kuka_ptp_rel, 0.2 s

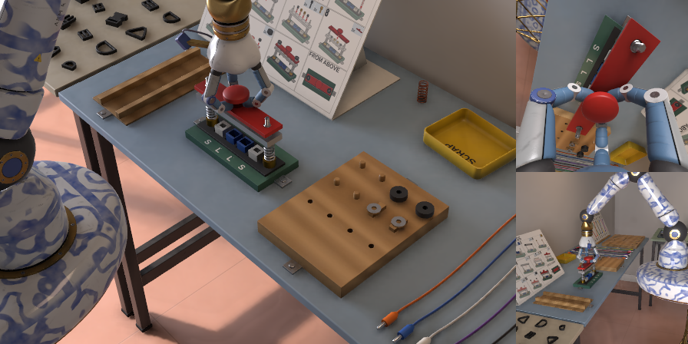R joints -2 29 3 108 -3 43 7, 504 32 109, 1 0 -100, 100 -2 1, 20, tips 0 -21 132, 15 7 133, -15 8 132. Torso joints 533. Base. Camera -204 -871 988, 47 57 -67, 74 -67 -5

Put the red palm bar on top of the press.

GRIP(24.5)
SET_thumb({thumb_x 0.0, thumb_y -2.9, thumb_z -0.7})
SET_index({index_x 1.7, index_y 0.4, index_z -0.5})
SET_middle({middle_x -2.5, middle_y 2.7, middle_z -0.2})
